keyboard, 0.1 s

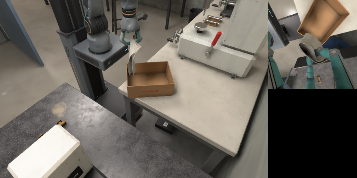R -30 476 740, 0 100 0, 14 0 -99, 67, tips 0 -109 129, 7 -3 131, -7 -4 131. Camera 771, -2 73 68, 100 3 0

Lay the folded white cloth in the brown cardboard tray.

-
